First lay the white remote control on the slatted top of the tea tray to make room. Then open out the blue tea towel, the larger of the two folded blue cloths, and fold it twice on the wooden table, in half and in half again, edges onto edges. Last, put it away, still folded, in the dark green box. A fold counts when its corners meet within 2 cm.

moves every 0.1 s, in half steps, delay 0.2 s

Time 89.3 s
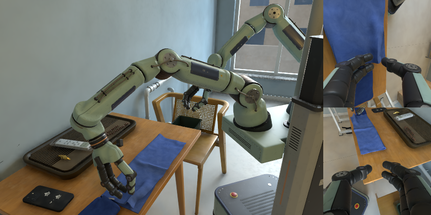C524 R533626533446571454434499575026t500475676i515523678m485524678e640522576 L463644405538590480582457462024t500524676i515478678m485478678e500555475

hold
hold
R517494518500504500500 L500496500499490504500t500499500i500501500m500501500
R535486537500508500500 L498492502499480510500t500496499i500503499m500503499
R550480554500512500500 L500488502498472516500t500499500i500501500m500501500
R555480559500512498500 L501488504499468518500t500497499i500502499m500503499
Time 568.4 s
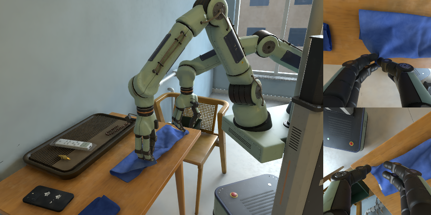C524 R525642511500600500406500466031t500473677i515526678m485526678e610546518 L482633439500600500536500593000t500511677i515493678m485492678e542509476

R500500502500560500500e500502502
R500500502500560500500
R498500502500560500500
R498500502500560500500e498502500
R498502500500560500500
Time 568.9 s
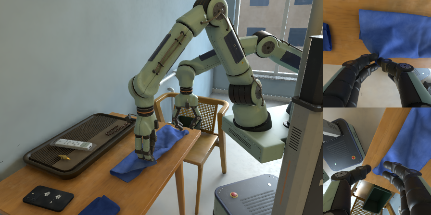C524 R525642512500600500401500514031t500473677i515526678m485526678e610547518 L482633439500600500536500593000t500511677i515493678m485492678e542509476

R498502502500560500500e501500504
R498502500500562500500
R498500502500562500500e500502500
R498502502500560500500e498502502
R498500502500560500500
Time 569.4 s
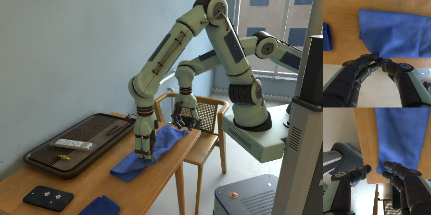C524 R524643512500600500423501564031t500473677i515526678m485526678e609547517 L482633439500600500536500593000t500511677i515493678m485492678e542509476

R498502500500560500500e500502500
R498502500500560500500e499502508
R498502502500560500500
R498502502500560500500e500502498
R500502500500560500500e500500500
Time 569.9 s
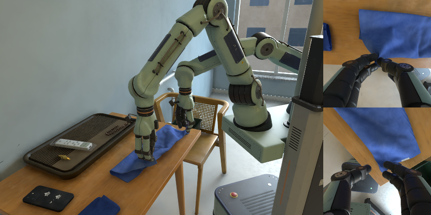C524 R524643513501600499473501596031t500473677i515526678m485526678e608548518 L482633439500600500536500593000t500511677i515493678m485492678e542509476

R500502500500558500500
R498504502500548500500e498504502
R496508501500534500500
R491518505500518500500e489516512
R485526508e484526514
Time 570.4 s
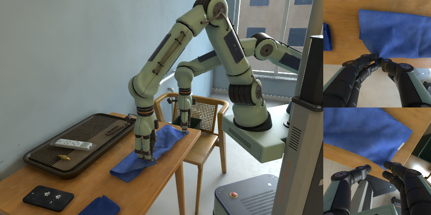C524 R523645513500600499518501598031t500473677i515526678m485526678e608549518 L482633439500600500536500593000t500511677i515493678m485492678e542509476

R481530511e482532519
R483528508e486530512
R491518505e491518507
Re498504502
hold
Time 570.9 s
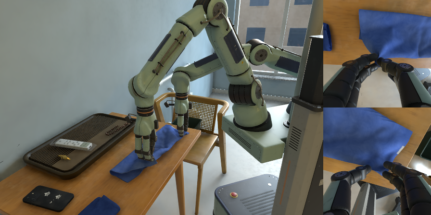C524 R519651515501600499521500598031t500473677i515526678m485526678e604556521 L482633439500600500536500593000t500511677i515493678m485492678e542509476

hold
R500502500
R498506500
R498508502
R496510503
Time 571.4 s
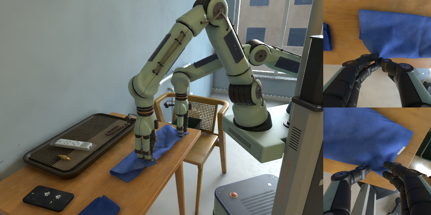C524 R519652515500600499521501598031t500473677i515526678m485526678e604557521 L482633439500600500536500593000t500511677i515493678m485492678e542509476

R496510503
R496512503
R502500500
Rt500498501
hold
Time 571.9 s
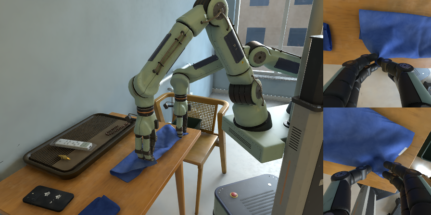C524 R519653515500600499520501598029t500474676i515526678m485526678e603558522 L482633439500600500536500593000t500511677i515493678m485492678e542509476

hold
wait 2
Rt500503500i500496500m500497500
Rt500505500i500494500m500495500
hold
R500504502t500505500i500494500m500495500
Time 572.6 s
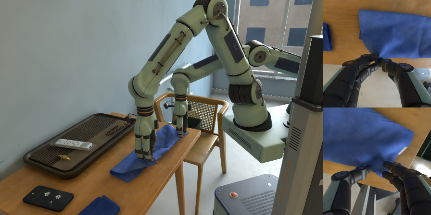C524 R519652515500600499521501598026t500475677i515523678m485523678e604557521 L482633439500600500536500593000t500511677i515493678m485492678e542509476

Rt500505500i500494500m500495500
Rt500505500i500494500m500495500
Rt500505500i500494500m500495500
R502502502t500505500i500494500m500495500
Rt500505500i500494500m500495500
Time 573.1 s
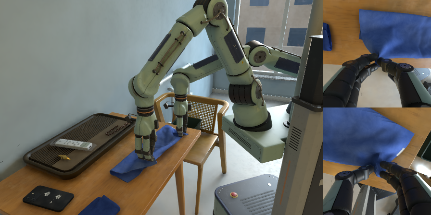C524 R519652515500600499520501598013t500481677i515516679m485517678e604557522 L482633439500600500536500593000t500511677i515493678m485492678e542509476

Rt500505500i500494499m500495500
Rt500505500i500493499m500495500
R500504502t500500499i500493499m500494500
Ri500494500m500494500
Rm500493499
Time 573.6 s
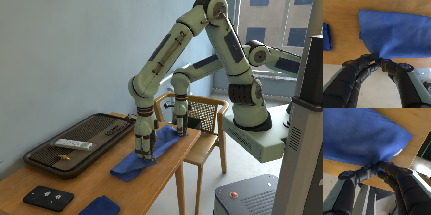C524 R519652515500600499520501598001t500486677i515507678m485510679e604557522 L482633439500600500536500593000t500511677i515493678m485492678e542509476

Rt500503499i500498499m500497498
Rt500511496i500493496m500492496
Rt500518493i500488494m500488494
R502502500t500520491i500486493m500485493
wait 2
R502482502499502504500 L500492498
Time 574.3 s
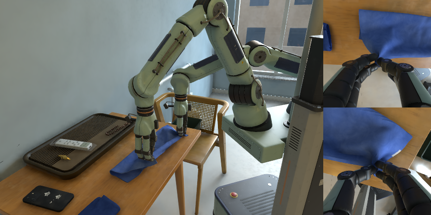C524 R519652515500600499520501598000t500486676i515504678m485506678e604557522 L482633439500600500536500593000t500511677i515493678m485492678e542509476

R502462502497502508500 L497484496
R502448502496500513500 L497478494
R504446501494500513500 L499476492
R506436501488500518500 L499472490500498500500
R510426503485500522500 L498462488e504494516
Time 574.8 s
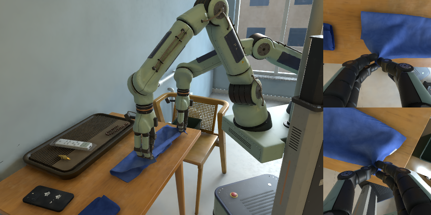C524 R519644515492600496521505598000t500486676i515504678m485506678e609546523 L482629438500600500536500593000t500511677i515493678m485492678e543508477

R514418502483500525500 L498458486500496500500e504494518
R514420502483500525500 L498458488e504494514
R512432502485500522500 L498464486
R510450503490500516500 L499472490500498500500
R506472501495500507500 L499486494
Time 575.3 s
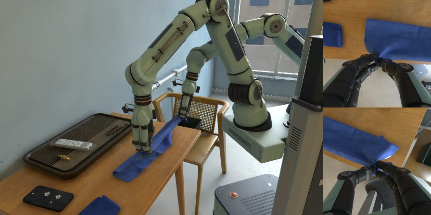C524 R521626515474595484518521596000t500486676i515504678m485506678e621528531 L481620435500600500534500594000t500511677i515493678m485492678e544507480

R500490502498500502500
L500500498
hold
hold
hold
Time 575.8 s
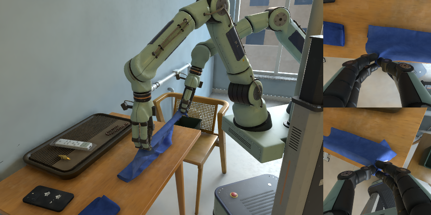C524 R522621515468593480517526595000t500486676i515504678m485505677e626522534 L481618434500600500533500594000t500511677i515493678m485492678e544506480

hold
hold
hold
hold
hold
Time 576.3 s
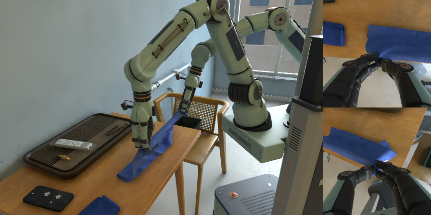C524 R522620515468593480517526595000t500486676i515504678m485505677e626522534 L481618434500600500533500594000t500511677i515493678m485492678e544506480

hold
R502478500496502503500 L499478496504500501500
R502454498495504505500 L499456492508502501500
R503426495491504509500 L500430486512504502500
R503412494489504512500 L500416484516504502500
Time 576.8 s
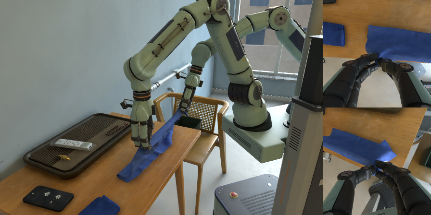C524 R522616515466592479518528594000t500486676i515504678m485505677e628520535 L481614434500600503533497594000t500511677i515493678m485492678e545506480

R503400494488506512500 L500408482520506501500
R505398493488506512500 L501406482520506501500
R511400488486506512500 L505408479521506503500e486512484
R518406485486506512500 L513412474523504503500
R530416480487506510500m500487494 L524418470523506503500
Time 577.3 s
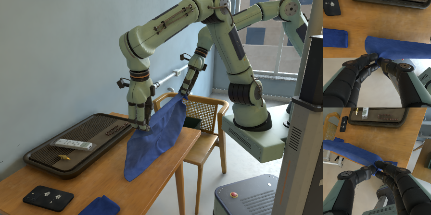C524 R523592512455585471518540590000t500486676i515504678m485505677e640511539 L481591430499598519538483591000t500511677i515493678m485492678e545507478

R539430472489508508500 L537428463521508503500
R548440467491508505500 L545442461521508503500e481520466
R550448469490506503500 L549448459521506503500e481524462
R543458474492506501500 L540460466516506502500e483522464
R534470481494504501500 L533470473512504500500e488520469
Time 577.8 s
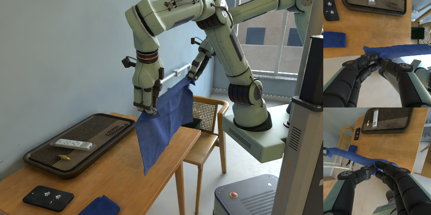C524 R533574504448578466520550584000t500486676i515504678m485505677e656502538 L490573422497593536544469584000t500511677i515493678m485493678e541511471

R519482489496502501500 L516484486508502501500
hold
hold
R500500502
hold
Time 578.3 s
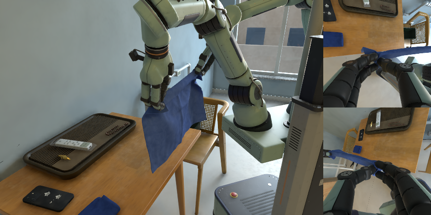C524 R537569501446577465522553582000t500486676i515503678m485505677e661500538 L494569418497591542546464581000t500511677i515493678m485493678e540514467

hold
hold
hold
hold
hold
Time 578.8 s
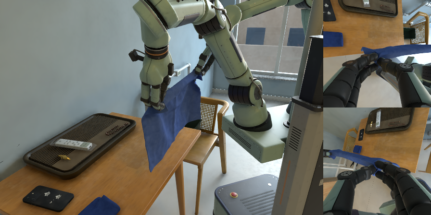C524 R537569501446577465521553582000t500486676i515503678m485505677e661500538 L494569418497591542545464581000t500511677i515493678m485493678e540514467

hold
hold
L502500500
hold
hold
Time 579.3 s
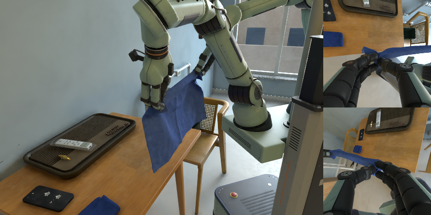C524 R537569501446577465521553582000t500486676i515503678m485505677e661500538 L494569418497591542545464581000t500511677i515493678m485493678e539514467

hold
hold
hold
hold
hold
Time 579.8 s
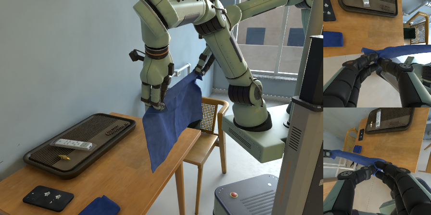C524 R537569501446577465521553582000t500486676i515503678m485505677e661500538 L495569418497591542545464581000t500511677i515493678m485493678e540514467

hold
hold
hold
hold
hold
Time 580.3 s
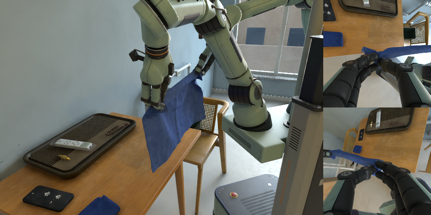C524 R537569501446577465521553582000t500486676i515503678m485505677e661500538 L495569418497591542545464581000t500511677i515493678m485493678e540514467

hold
hold
hold
hold
hold
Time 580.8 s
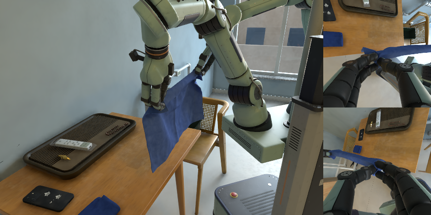C524 R537569501446577465521553582000t500486676i515503678m485505677e661500538 L495569418497591542545464581000t500511677i515493678m485493678e540514467

hold
hold
hold
hold
hold
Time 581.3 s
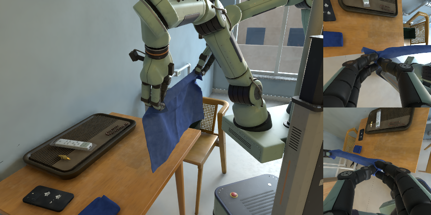C524 R537569501446577465521553582000t500486676i515503678m485505677e661500538 L495569418497591542545464581000t500511677i515493678m485493678e540514467

hold
hold
hold
hold
hold
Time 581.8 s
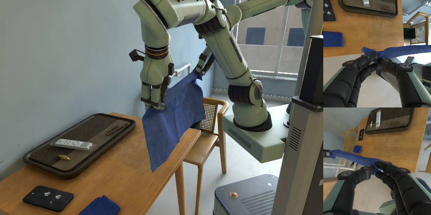C524 R537569501446577465521553582000t500486676i515503678m485505677e661500538 L495569418497591542545464581000t500511677i515493678m485493678e540514467

hold
hold
hold
hold
R502526502 L502526498
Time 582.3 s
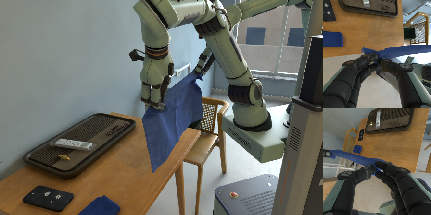C524 R537569501446577465521553582000t500486676i515503678m485505677e661500538 L495569418497591542545464581000t500511677i515493678m485493678e540514467

R504554501 L506554497
R504582501 L507584495
R504598499 L505598495
R504610499e465516523 L504606497
R500612502 L500608498
